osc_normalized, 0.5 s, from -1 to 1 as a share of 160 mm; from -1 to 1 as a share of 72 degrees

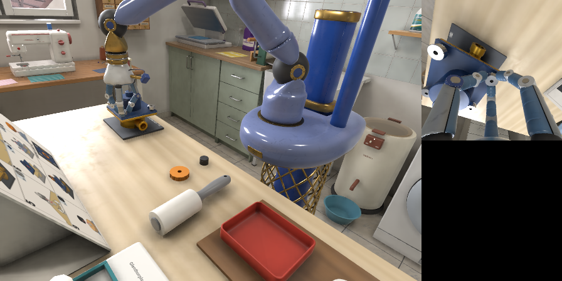R 500 -298 88, 0 0 -100, 100 0 0, 19, tips 0 -17 146, 15 9 146, -17 8 146. Base. Camera 801 448 410, -60 -64 -48, -75 65 6

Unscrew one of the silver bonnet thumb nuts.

[-0.001, -0.001, -0.009, 0.000, 0.001, 0.058, 0.67, 0.000, -0.067, 0.028, 0.087, 0.050, 0.046, -0.098, 0.046, 0.046, 0.000, 0.000, 0.000]
